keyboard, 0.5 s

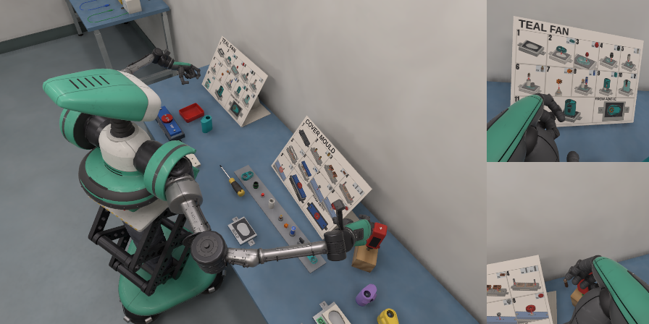R 346 939 536, -3 71 70, 100 0 4, 70, tips 15 4 125, 21 89 126, 4 89 125, -13 89 122, -27 92 108. L -248 1096 1434, 48 68 -56, -76 0 -65, 30, tips 16 -16 107, 16 -78 108, 6 -43 74, -10 -40 66, -22 -39 59. Base. Camera 1237, 1 77 63, 100 -1 0

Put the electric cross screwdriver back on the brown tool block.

R> f1 s1
